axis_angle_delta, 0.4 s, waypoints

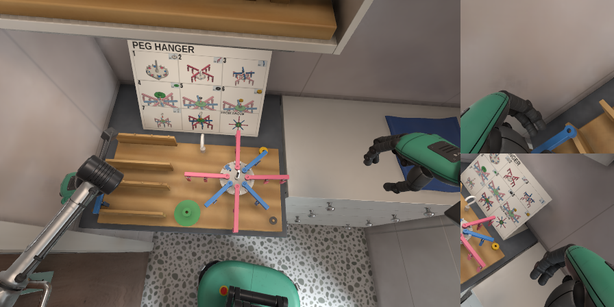R 452 -68 348, -1 -1 -100, 87 50 -2, 40, tips 15 19 124, 23 74 125, 7 74 125, -10 41 66, -22 39 60. L 345 568 125, -1 1 -100, 15 -99 -1, 25, tips 15 -26 124, 24 -67 125, 6 -66 125, -10 -40 66, -22 -39 60. Base. Camera 256 215 747, 40 2 -92, 18 -98 6

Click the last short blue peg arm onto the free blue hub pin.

right position: 0.0 0.0 0.0; gripper: 4.0; thumb: 0.0 0.0 0.0; index: 0.0 -0.1 0.0; middle: 0.0 0.0 0.0; ring: 0.0 0.0 0.0; little: 0.0 0.0 0.0
left position: 0.1 -0.2 -2.7; rotation: 0.49 0.07 0.87 0.2; gripper: 2.5; thumb: 0.0 0.0 0.0; middle: 0.0 0.0 0.0; ring: 0.0 0.0 -0.1; little: 0.0 0.0 0.0
